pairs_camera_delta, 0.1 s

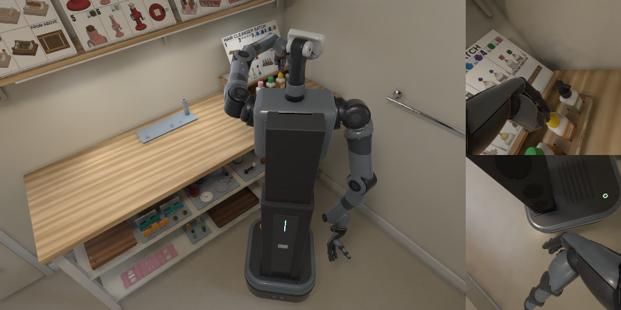R 555 533 1436, 29 91 -29, -42 39 82, 96, tips 17 -13 122, 29 106 123, 6 107 125, -18 107 121. L 300 -530 1704, 10 68 72, 0 73 -69, 0, tips 18 -40 122, 24 -50 123, 6 -57 123, -13 -42 57. Base. Camera 1896, -8 -71 -70

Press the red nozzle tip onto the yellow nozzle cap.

R: position x=+0 y=+0 z=+0 thumb thumb_x=+0 thumb_y=+0 thumb_z=+0 | L: position x=+0 y=+7 z=+8 rotation rx=-0.2 ry=-0.1 rz=+0.1 thumb thumb_x=+1 thumb_y=-18 thumb_z=-8 index index_x=-1 index_y=+5 index_z=-2 middle middle_x=+0 middle_y=+13 middle_z=-6 ring ring_x=+0 ring_y=-1 ring_z=-1 | base forward=+0 left=+0 turn_left=+0.0
